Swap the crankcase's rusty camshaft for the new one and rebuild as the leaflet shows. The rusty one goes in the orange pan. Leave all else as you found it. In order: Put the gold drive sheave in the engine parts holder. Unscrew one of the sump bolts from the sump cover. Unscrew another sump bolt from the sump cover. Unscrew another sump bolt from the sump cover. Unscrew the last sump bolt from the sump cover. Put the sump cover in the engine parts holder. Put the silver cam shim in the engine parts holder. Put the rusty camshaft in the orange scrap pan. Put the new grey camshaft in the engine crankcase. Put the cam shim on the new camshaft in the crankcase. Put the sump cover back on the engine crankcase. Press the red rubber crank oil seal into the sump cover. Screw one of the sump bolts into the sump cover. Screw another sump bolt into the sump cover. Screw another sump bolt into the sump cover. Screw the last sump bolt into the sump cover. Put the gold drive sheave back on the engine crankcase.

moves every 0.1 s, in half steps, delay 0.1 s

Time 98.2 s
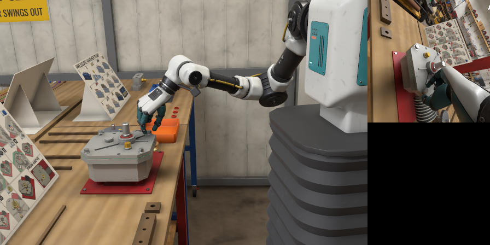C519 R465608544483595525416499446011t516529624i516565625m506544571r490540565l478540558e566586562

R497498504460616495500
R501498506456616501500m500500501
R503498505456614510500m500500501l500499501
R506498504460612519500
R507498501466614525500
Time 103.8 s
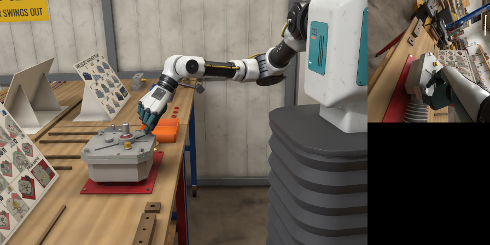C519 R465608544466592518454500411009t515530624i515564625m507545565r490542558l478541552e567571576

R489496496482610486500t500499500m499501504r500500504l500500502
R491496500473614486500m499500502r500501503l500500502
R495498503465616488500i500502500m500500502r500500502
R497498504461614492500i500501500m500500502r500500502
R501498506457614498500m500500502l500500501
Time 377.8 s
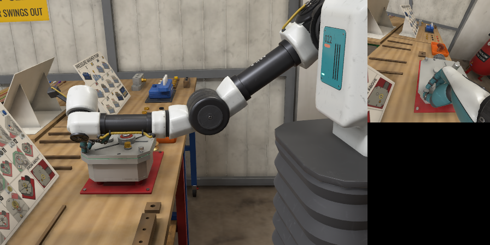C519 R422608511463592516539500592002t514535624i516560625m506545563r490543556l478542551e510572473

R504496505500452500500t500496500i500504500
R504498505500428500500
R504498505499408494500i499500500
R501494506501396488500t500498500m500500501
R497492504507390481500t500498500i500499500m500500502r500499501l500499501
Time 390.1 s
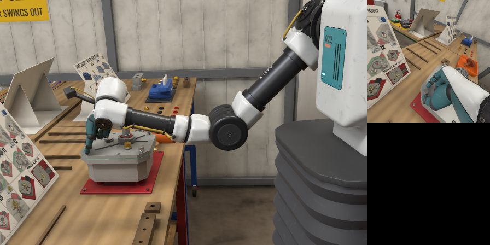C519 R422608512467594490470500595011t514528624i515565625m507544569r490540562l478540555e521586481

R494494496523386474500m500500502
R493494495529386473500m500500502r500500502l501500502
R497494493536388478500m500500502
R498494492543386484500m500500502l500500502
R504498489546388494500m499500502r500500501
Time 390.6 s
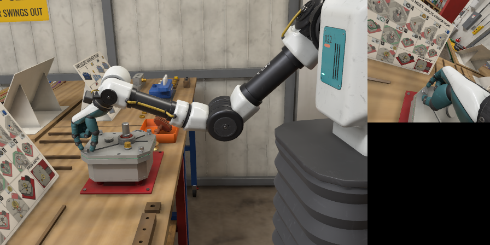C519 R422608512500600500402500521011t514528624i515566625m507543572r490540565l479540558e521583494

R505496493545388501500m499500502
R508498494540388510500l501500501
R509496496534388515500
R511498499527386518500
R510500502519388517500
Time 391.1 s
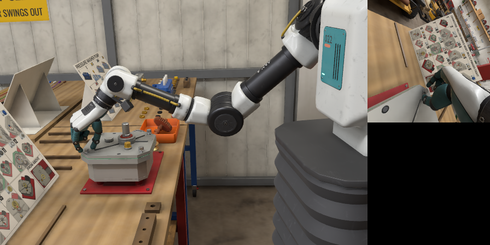C519 R422607511482595524420500440010t515529624i515566625m506543574r490540566l479539559e523583500

R507498505509402514500
R505496502502422508500
R504496500500452504500
R504496498
R504496498500494500500
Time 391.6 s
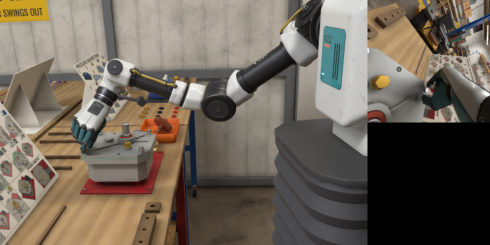C519 R422608512461591511473500404011t515528624i515566625m506543574r490540566l479539559e520575510

hold
hold
hold
R502496499500502500500t500504500i500495500
R501496497500504500500
R503496496500504500500t500504500i500495500
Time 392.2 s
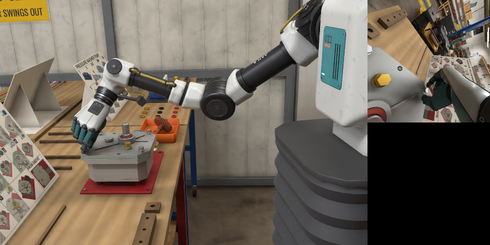C519 R422608512461591511473500404008t515530624i516564626m506543574r490540566l479539559e520575510

R503496496500504500500t500504500i500495500
R504496498500504500500i500495500
R504498498500504500500t500504500i500500499
R502498499500508500500t500504500i500500499
R502498499500516500500t501505499i502491498r500500499
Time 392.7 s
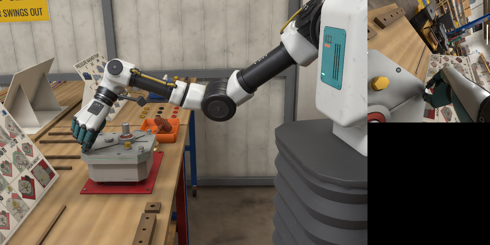C519 R422608512462592512470500405002t515535624i515561626m506543574r490540566l479539559e521576510

R500496496498538496500t501510497i502484496m500500497r500500497l500500497
R499496494497562493500t502514494i504479493
R497496495492588488500t502515494i503480492m501500497r500500497
R496496497486604485500m501500497r500500497l500500498
R497496499476614483500i501482493m500500497l501500498
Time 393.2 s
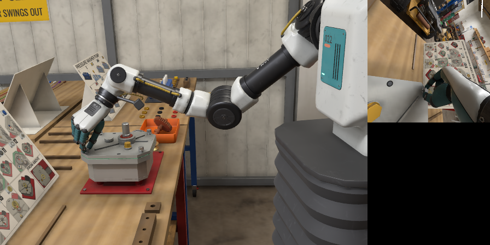C519 R422608512473594522436499423000t515536624i518558626m506543571r491540563l479540557e523581506

R497494504468616484500m500500497r500500497l501501498
R498494505460616490500m500500497r499500497l500501498
R501496506456614497500
R505496506456614506500m500500497r500501498l500500498
R507496505458612514500
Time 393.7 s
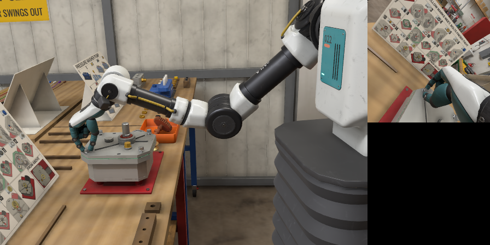C519 R421608512500600501401499517000t515536624i516558626m507544566r490540559l479541553e521583494

R510498502461612521500m500500497r500501498l500501498
R511498499468612526500
R512498497478616528500
R510498493486616527500m500501499r500502499
R506498490492614521500
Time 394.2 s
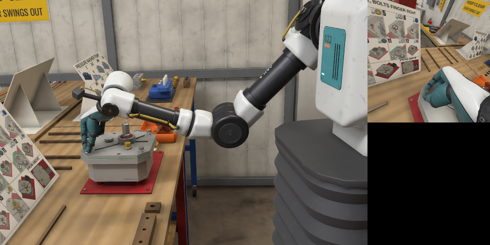C519 R422608512471595487457500590000t515535624i516558626m507544563r490541557l478542551e523587484

R504498489498608514500
R500496491502596508500
R499496494501574502500
R500496496500550500500
hold
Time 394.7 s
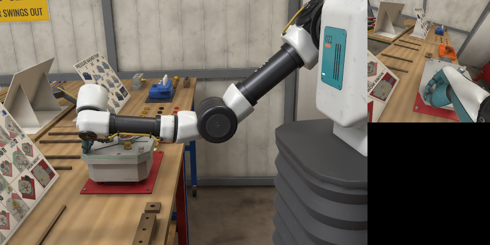C519 R422608511462592513533500594001t514535624i516558626m507545563r490543556l478542551e510574473

R501496497500508500500
hold
Rt504516494i503483493
R502496499
hold
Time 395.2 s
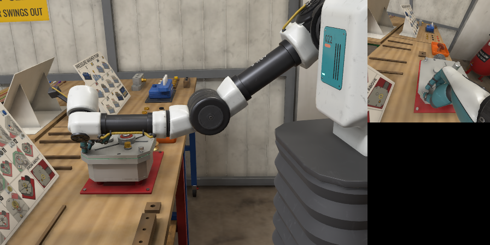C519 R422608511463592516540500592001t514535624i516558626m507545563r490543556l478542551e509572473

Rt503511497i502489496
R502496499500502500500t500503499i500498499
R502496499500500500500t500499500i500502500
R502496499500490500500t500497500i500503500
R503496501501474502500t500494500i499507500m500500501r500500501l500500501
R505496502500448500500t501493500m500499505r500500503l500500503
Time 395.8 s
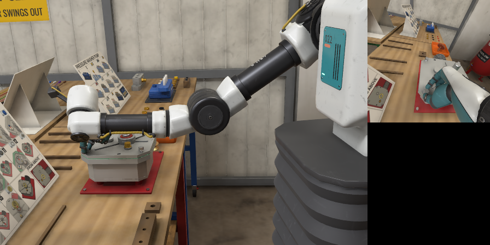C519 R422608511463592515538500593004t513533624i516560626m507545563r490543556l478542551e510572473

R506496504499426498500t501497500i499504500m500499504r500499503l500499503
R503496505501406493500m499499507r500498506l501498505
R501494506503394488500i500499500r499499504l501498504
R497494504508388479500m500501504r499500504l500500503
R494494501515386475500m500501503r500500502l500500502
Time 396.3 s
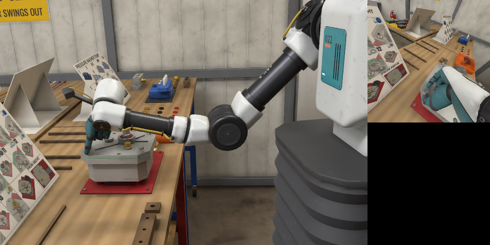C519 R422608512468594489467500594011t514528624i515566626m506543571r490541562l479539557e523587485

R492494497523384474500m500500502r500500502l500500502
R496494495530386475500m500500502r500500502
R497494493539386479500m500500502
R500494491544388486500r500499501
R502496490546388494500
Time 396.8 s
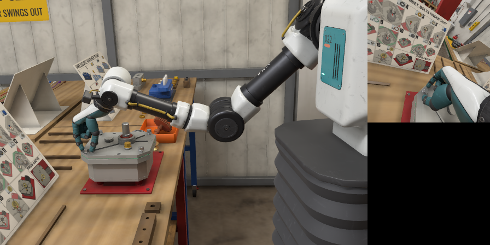C519 R422608512499600498404499527011t514529624i515565626m506543574r490541565l478540559e521583494

R505496493546388503500
R508498494541386511500
R510498497534386515500
R511498499524386517500
R510498502517390516500
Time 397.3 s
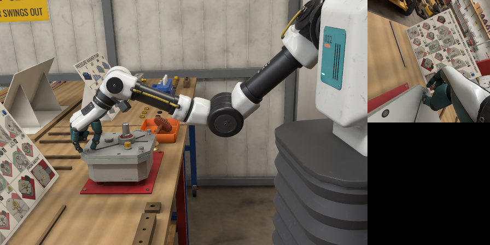C519 R422608511484596524416500445010t515529624i515565626m506543574r490540566l478540559e523583501

R508498503508406512500
R505496502502426508500
R504496500499456503500
hold
hold
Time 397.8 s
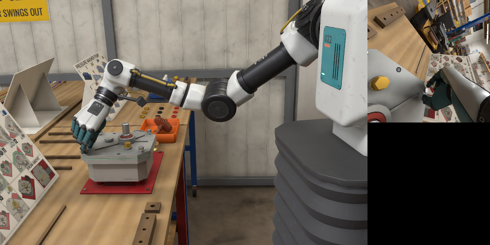C519 R422608512461591511473500404010t515529624i515565626m506543574r490540566l478540559e520575510

hold
Ri500498500
R502496499500502500500t501503501i501494500
R502496499500504500500i501494500
Rt501504500i501494500
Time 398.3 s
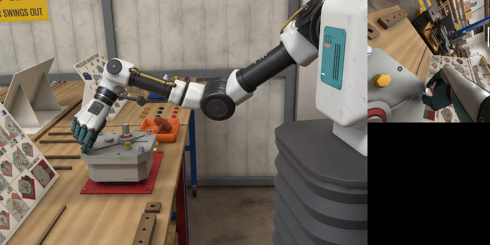C519 R422608512461592511473500404009t515529624i515563626m506543574r490540566l478540559e520575510

R503498496501504502500t500506500i500499500
R504498498501504502500i500499499
R504498498500504500500t500505500
R502496499500508500500t501503498i501493498
R501496497499516498500t501509497i502485496m500500497r500500498l501500498
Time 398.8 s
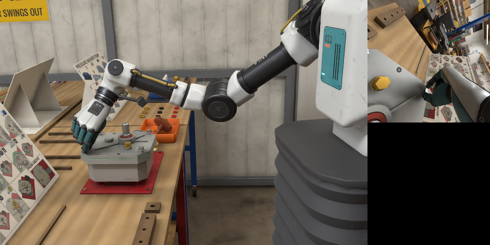C519 R422608512461591512470500405002t515535625i516561626m506544574r490540566l478540559e521576510

R500496496498538496500t501514494i503480493r500500497
R500496496497562493500t501516494i503480493m500500497r500500497l501500497
R498496496492588488500m500500497r500500497
R496494497486604485500i503482493m500500497r500500497l500500498
R496494500476612483500m500500497r500500497l500500498
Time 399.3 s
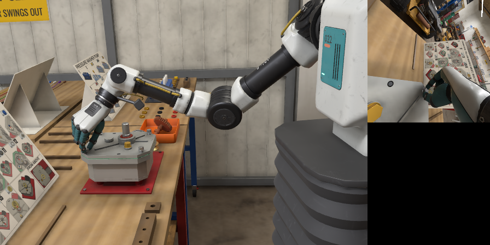C519 R422608512473594522436500423000t515536624i516559626m506544571r490540562l479540556e523581506

R496494502468616484500m500500497r500500497l500501498
R498494505460616490500
R501496506456616497500t502516494m500500497r500501497l500501498
R503496507455614508500
R507496505459612515500m500500497l500501498
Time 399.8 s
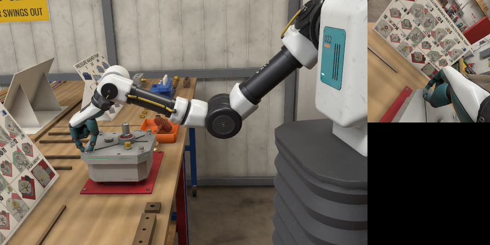C519 R422608512500600501402500517000t515536624i516558626m507544566r490540558l478541553e521583494

R510496502462612523500
R511498499468614526500m500501498r500501499
R510498497475616527500
R508498494486616527500
R507498492492612521500r499502499
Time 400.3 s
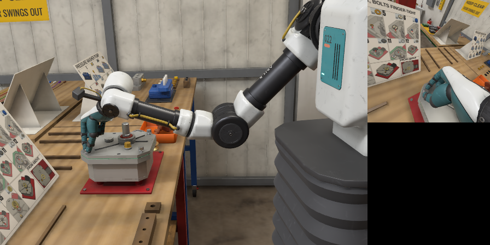C519 R422608512475596485449500586001t515536624i516558625m507545563r490541556l478542551e524587487

R505498491498606514500
R502496490502596508500
R501496493501576502500
R500494496500550500500
R501494497500526500500
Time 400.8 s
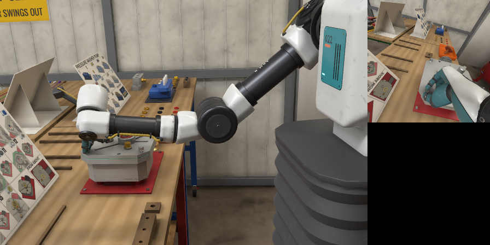C519 R422608511462592513533500594001t514536624i516558625m507545563r490543556l478542551e510574473

hold
hold
R502496499500500500500t504515495i503485494
Rt501507498i501493498
R502496499500492500500t500499500i500501500
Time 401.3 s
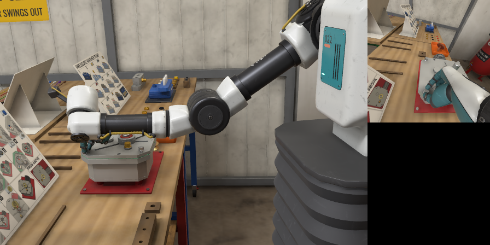C519 R422608511464592516540500592001t514535624i516558625m507545563r490543556l478542551e509572473

R503496501501478502500t500497500i499502500
R504496503500454500500t500496500i499504500
R504498505500430500500t501494500i500506500m500500502r500499502l500499501
R504496505499408494500i500505500m500498506r500498506l501498505
R503496505501394488500t501498500m500499504r500499504l500499503
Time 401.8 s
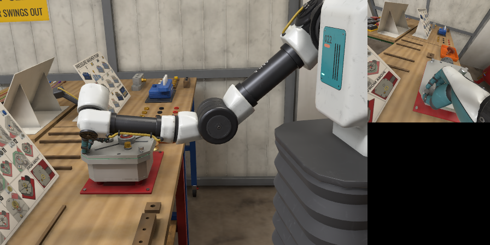C519 R422608512461592502506500600010t514530624i515564626m507545564r490542557l478541552e519584478

R497492504507390481500m500499507r501497504l501498504
R495494503513386476500r501498504l501498503
R493494499522386472500m499500505
R494496496529386473500r500500502l500500502
R496494491536388478500m500500502r499500502
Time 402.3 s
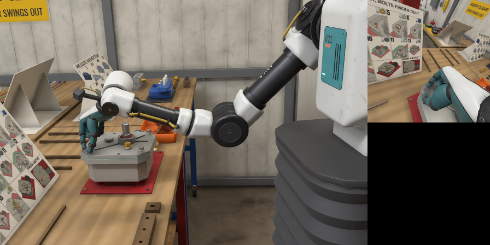C519 R422608512488598486423500564011t515529624i516566626m506543573r491539564l479538558e522585492

R500494491543386484500r499501501
R504496489546386494500r500501501l500501501
R505496493546386503500r500501501
R508498494540388510500
R509498496536386514500
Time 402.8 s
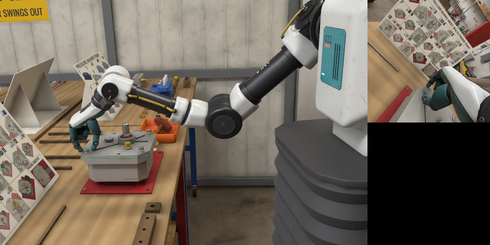C519 R422608512497599514401499484011t515529624i516566626m507543574r490540565l478539559e521583496

R511498499527386518500
R510498502519388517500t500499501
R509498505509402514500
R504496503503422510500
R503496501500452504500
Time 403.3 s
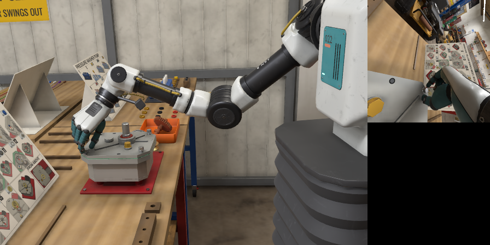C519 R422608512464592516459500409011t515528625i516566626m507543574r490540566l478539560e521577510

R504496498501478502500
hold
hold
hold
R504496498499502498500t500506500i500494500
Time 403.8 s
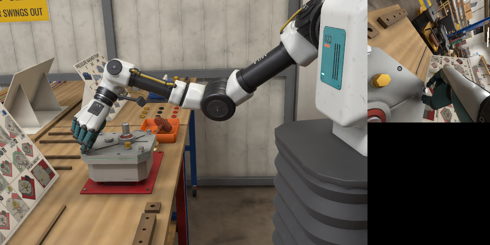C519 R422608512461591511474500404011t515528625i516566626m507543574r490540566l478539560e520575510

R502496499499504498500
R502496499500504500500t500506500i500494500
R503496496500504500500t500506500
R504498498500504500500t500506499i500499499
R504498498500504500500t500504498i501494498
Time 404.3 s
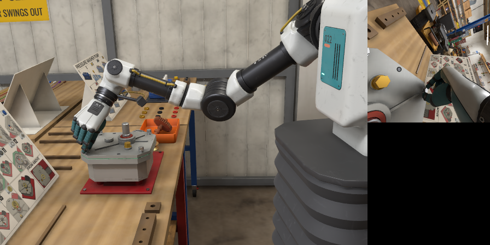C519 R422608512461592511471500404002t515535625i515561626m507543574r490540566l478539560e520575510

R502498499500506500500t501509496i502487496m500500498r500500498l501500498
R501496497500512500500t502515495i503481494m500500497r500500497
R501496497499532498500t502517494i503481493m500500497r500500497l501500497
R500496496497554495500m500500497r500500497
R500496496495578489500m500500497r500500497l501500498
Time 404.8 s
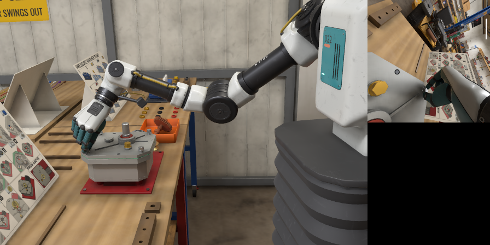C519 R422608512464592515461500408000t515537624i516559626m507543572r490540563l479539557e522577510

R496494495489592485500m500500497r500500497l500500498
R496494497481600484500m500500497r500500497l500500498
R496494500475604485500
R497494504468606489500t503517494m500500497r500501497l500501498
R498494505463606493500
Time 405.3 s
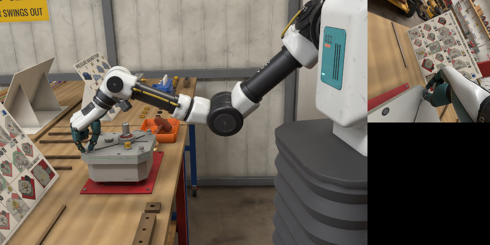C519 R422608512490597521409500459000t515537624i516559626m507544567r490540559l479539554e522583499

R501496506460604499500m500500497l500501498
R503496507459604506500
R507496505462600514500m500501498r500501499l500501499
R508496503468590516500
R507496501478570515500
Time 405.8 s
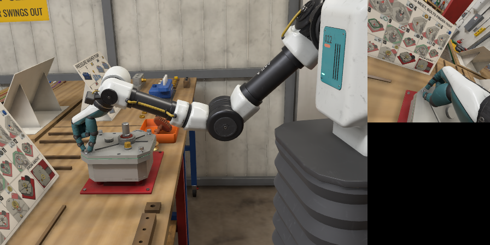C519 R422608512493599489414500551000t515536624i516559625m507544563r490541557l478541551e523585492

R506496499485548511500r499502499
R504496500494526505500
hold
R504496498500502500500
Rt506518494
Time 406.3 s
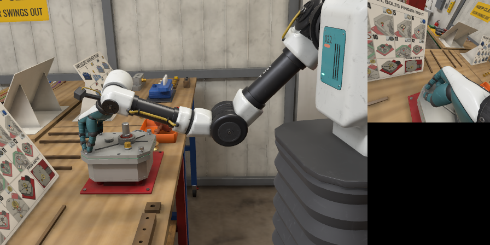C519 R422608512483597484432500574001t513536624i516559625m507545563r490543556l478542551e523586490

hold
R504496500499506503500
R504496500497518504500
R506498499495534507500t507518494i503483494
R507498497491552513500
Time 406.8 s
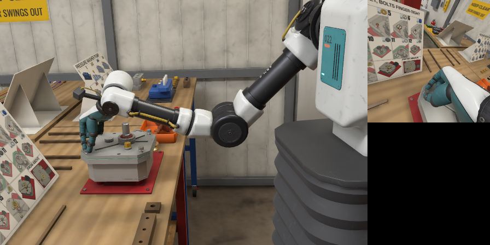C519 R422608512480597484438500579001t513536624i516559625m507545563r490543556l478542551e524587489

R506498495493566517500
R505498491494572516500t506517494i502486495
R500496491497564512500t506519493i502486494
R498496492498550510500t508518493
R497496495498532505500
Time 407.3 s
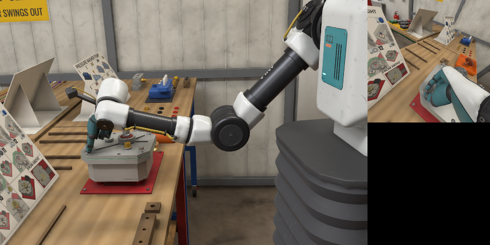C519 R423608512463593495486500599000t511537624i516557625m507545563r490543556l478542551e522586481

Rt511517494
hold
Rt506516495i503484494
hold
Rt506515495
Rt506509497i501490496m500500502r500499502l500499501
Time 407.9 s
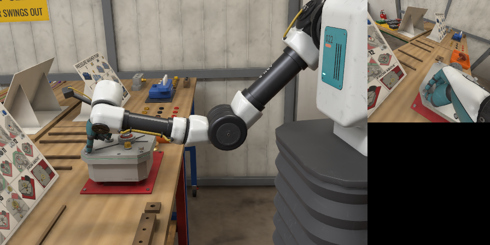C519 R423608512461592498496500600000t510538623i517557625m507545563r490543556l478542551e520585479

R496496497500498500500t506499500i500500499m500500504r500497506l501497503
R498496496500496500500t506491501i499508500m499499509r500498508l501498507
R498494496t506491501i499508500r500499507
R498486496t506492501i499507501
R501472497501498497500t501497500m500500502r500500502l500500502
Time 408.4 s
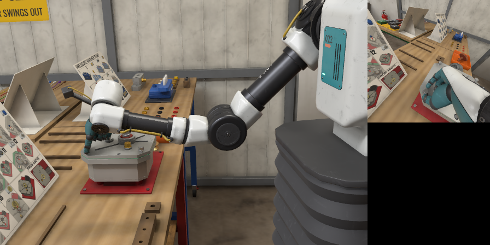C519 R422608512461592498494500600009t515529624i516564625m506544572r490541564l479539558e520585479

R510454497502484495500i500501500m500500502
R517444499503468492500t499501500
R526458499506446488500
R530480499510428484500
R534494497514418482500
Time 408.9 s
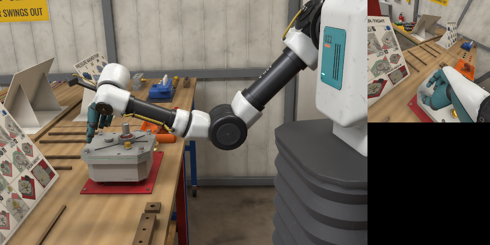C519 R426599511469595491469498595011t515528625i516566625m506544574r490541566l478539559e521585482

R533494495516416481500
R532494493519416480500
R532494493522416481500
R534496493525416483500
R537496493527416487500
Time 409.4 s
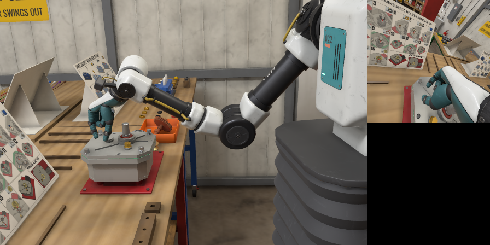C519 R434599511492599493414497552011t515528625i516566625m506544574r490541566l478539559e529590494

R539496493528416489500
R539496493527416492500
R538496491525416497500
R539498493524416500500
R541496494521416503500
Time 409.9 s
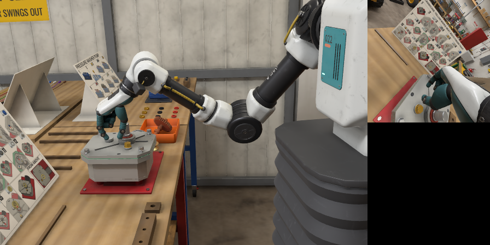C519 R443599510496599513402499482011t515528625i516566625m506544574r490541566l478539559e536591506

R541498494519416507500
R542498495513416509500
R542498495509416509500
R541496498506416508500
R539496499503416507500
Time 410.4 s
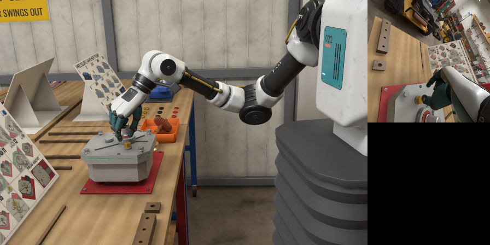C519 R452599509478596518437500422011t515528625i516566625m506544574r490541566l478539559e547585526

R538496500500416504500
R536498501498418501500
R531498501498426496500
R524502500497438495500
R517506499498458496500
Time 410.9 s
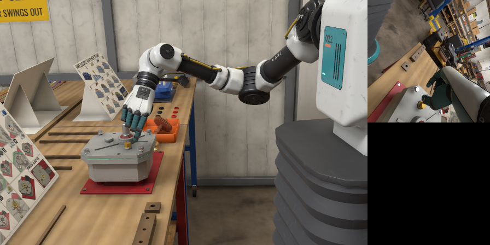C519 R460599509470595501499500400011t515528625i516566625m506544574r490541566l478539559e549574538

R511510499500474496500
R506508499501488497500
hold
hold
hold
hold
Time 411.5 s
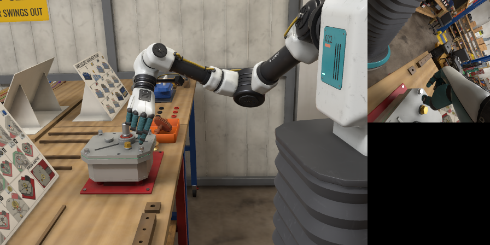C519 R462601509472596495515500401011t515528625i516566625m506544574r490541566l478539559e545574536

hold
R499498498
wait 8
R503510496
R503522496
R503528496
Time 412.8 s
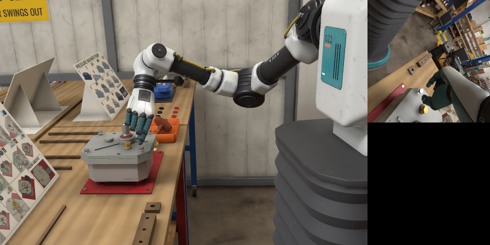C519 R462602509472596496515500401011t515528625i516566625m506544574r490541566l478539559e545575535

R502524499
R502514499
hold
R501498497
hold
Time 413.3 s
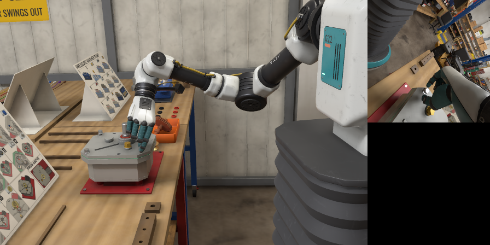C519 R462607509472596495515500401011t515528625i516566625m506544574r490541566l478539559e546577534

hold
Rt500505500i500496500
R501496497500502500500
R501496497500504500500t500505500i500496500
R501498497501504502500t500505500i500496500
R502498499501504502500t500505500i500496500
R504498498500504500500t500501500i500496500
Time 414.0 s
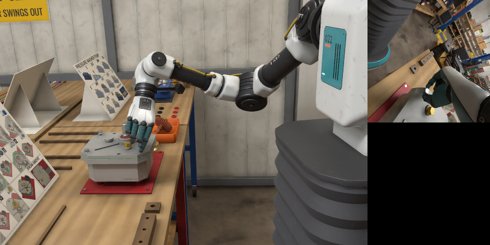C519 R462607509472596496513500401002t515535625i516561625m506544574r490541566l478539559e546577534

R503496496500508500500t500504499i500496499
R501496497501514502500t502511496i502490496m500500498r500500498l501500498
R501498497502538504500t503517494i503485494m500500497r500500497
R502498495500562504500t502518493i503485494m500500497l501501497
R504496494499584503500i502484494m500500497r500500497
